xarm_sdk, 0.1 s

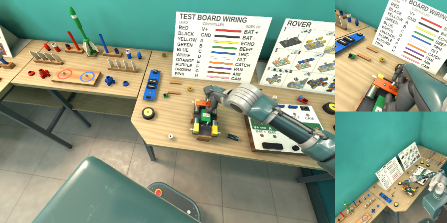R 514 55 823, -12 25 -96, 93 36 -3, 23, tips 17 20 106, 17 72 108, 6 44 73, -10 39 63, -21 39 57. Base. Head 28 58. Camera 115 30 1353, 46 25 -85, 48 -88 0
arm.set_servo_cartesian([514.0, 54.9, 822.7, -178.4, -15.8, 110.6])
arm.set_gripper_position(200)
arm.move_thumb(16.7, 20.2, 106.0)
arm.move_index(16.6, 72.0, 108.1)
arm.move_middle(6.4, 43.6, 72.9)
arm.move_ring(-9.7, 39.3, 63.3)
arm.move_little(-21.4, 38.9, 57.0)
base.move(0.0, 0.0, 0.0)
head.move(28.4, 58.3)

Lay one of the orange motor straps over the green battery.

arm.set_servo_cartesian([512.2, 54.9, 828.8, -178.5, -15.8, 110.6])
arm.set_gripper_position(234)
arm.move_thumb(16.2, 16.5, 106.1)
arm.move_index(16.7, 72.4, 108.1)
arm.move_middle(6.4, 43.8, 74.3)
arm.move_ring(-9.8, 39.5, 64.4)
arm.move_little(-21.1, 38.9, 58.7)
base.move(-0.2, 0.0, 0.0)
